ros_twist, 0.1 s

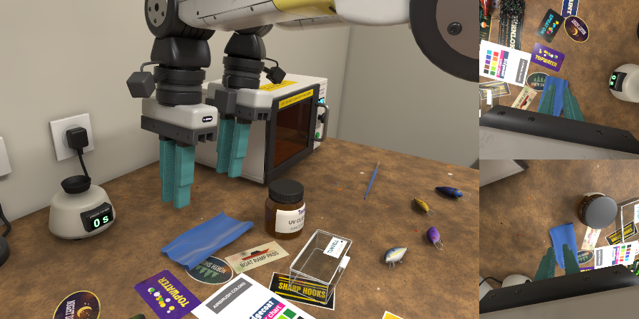R 765 42 116, 1 20 -98, -100 7 0, 18. L 769 172 115, 0 12 -99, 100 -6 -1, 18. Camera 418 501 379, 53 -75 -39, -81 -58 2

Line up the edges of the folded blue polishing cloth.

finished: true
